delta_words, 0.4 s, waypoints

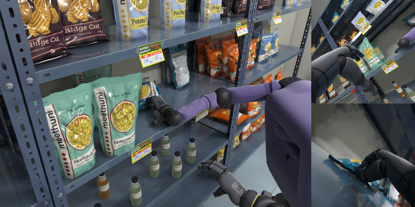R -38 601 1137, -45 54 71, -28 -84 47, 0, tips 17 31 107, 26 44 108, 7 44 108. L 166 574 576, -64 53 56, 42 85 -33, 83, tips 17 11 104, 26 -92 107, 7 -92 107. Camera 1547, 0 46 89, 100 1 0

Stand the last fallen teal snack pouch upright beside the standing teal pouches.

R right 6 up 20 near 5t503532485i500481488m500487494 L right 0
